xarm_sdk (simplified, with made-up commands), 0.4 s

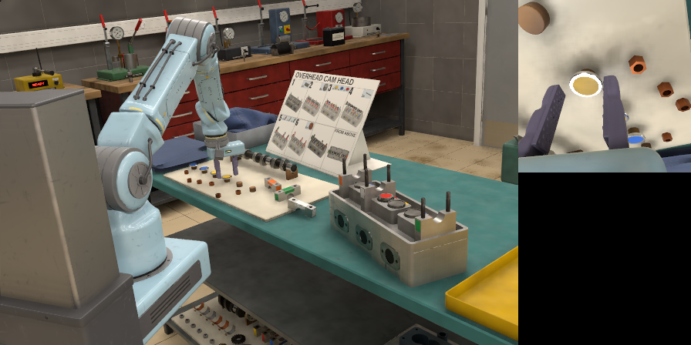R 644 95 38, 0 0 -100, -68 74 0, 41. Base. Camera -688 -627 535, 87 39 -32, 38 -92 -9
arm.set_servo_cartesian([643.6, 94.6, 38.1, -180.0, 0.1, -137.3])
arm.set_gripper_position(478)
base.move(0.0, 0.0, 0.0)

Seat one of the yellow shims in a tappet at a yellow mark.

arm.set_servo_cartesian([644.3, 94.3, 34.2, -179.6, 0.1, -137.4])
base.move(-0.1, -0.1, 0.0)
